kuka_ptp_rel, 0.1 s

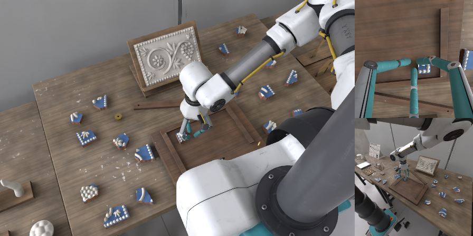R joints 84 35 -127 123 60 -60 40, 402 -91 76, 0 1 -100, 54 84 1, 15, tips 0 -14 200, 12 6 199, -12 7 200. Torso joints 540. Base. Camera -75 159 997, 50 -21 -84, -38 -93 0

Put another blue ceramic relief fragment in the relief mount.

PTP_REL {A1 -0.56, A2 -0.20, A3 -0.13, A4 -0.57, A5 -0.45, A6 0.28, A7 -0.01}
GRIP(15.5)
